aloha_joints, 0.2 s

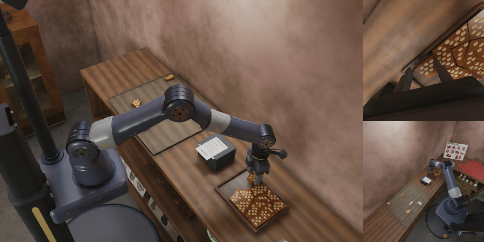R joints 27 68 45 0 67 -9, 614 -289 50, 0 0 -100, -32 -95 1, 55. Torso joints 497. Base. Camera -34 -854 1130, 35 63 -69, 87 -49 0
[0.480, 1.192, 0.786, -0.006, 1.165, -0.152, 0.50, 0.497, 0.000, 0.000, 0.000]

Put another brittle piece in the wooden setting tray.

[0.479, 1.202, 0.780, -0.006, 1.160, -0.151, 0.46, 0.497, 0.000, 0.000, 0.000]
